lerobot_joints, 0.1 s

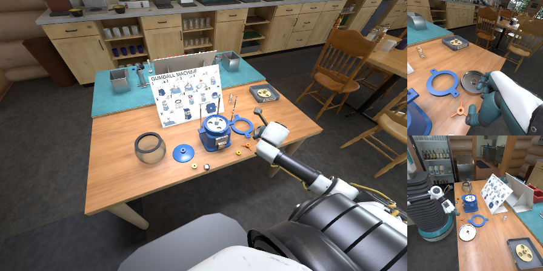R joints -17 53 113 6 -70 115, 409 -504 132, 42 8 -90, 20 -98 0, 23, tips 17 20 107, 17 74 108, 7 44 74, -10 40 66, -21 39 59. Torso joints 335. Base. Head -25 48. Camera 81 -39 711, 57 -28 -77, -42 -91 1
{"j1.pos": -17.1, "j2.pos": 53.2, "j3.pos": 112.7, "j4.pos": 6.3, "j5.pos": -70.4, "j6.pos": 114.8, "grip.pos": 24, "thumb_x.pos": 16.9, "thumb_y.pos": 20.4, "thumb_z.pos": 106.8, "index_x.pos": 16.7, "index_y.pos": 73.9, "index_z.pos": 107.9, "middle_x.pos": 6.5, "middle_y.pos": 43.7, "middle_z.pos": 73.9, "ring_x.pos": -9.7, "ring_y.pos": 39.9, "ring_z.pos": 65.7, "little_x.pos": -21.1, "little_y.pos": 39.0, "little_z.pos": 59.2, "t1.pos": 335.3, "forward.pos": 0.0, "left.pos": 0.0, "turn_left.pos": 0.0, "pan.pos": -24.9, "tilt.pos": 48.0}

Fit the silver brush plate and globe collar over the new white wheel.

{"j1.pos": -16.1, "j2.pos": 53.7, "j3.pos": 102.1, "j4.pos": 7.9, "j5.pos": -62.1, "j6.pos": 112.7, "grip.pos": 24, "thumb_x.pos": 16.8, "thumb_y.pos": 19.7, "thumb_z.pos": 106.8, "index_x.pos": 16.3, "index_y.pos": 74.4, "index_z.pos": 107.6, "middle_x.pos": 6.5, "middle_y.pos": 43.7, "middle_z.pos": 74.0, "ring_x.pos": -9.8, "ring_y.pos": 40.1, "ring_z.pos": 65.0, "little_x.pos": -20.8, "little_y.pos": 39.0, "little_z.pos": 59.3, "t1.pos": 335.2, "forward.pos": 0.0, "left.pos": -0.1, "turn_left.pos": 0.0, "pan.pos": -24.8, "tilt.pos": 48.1}
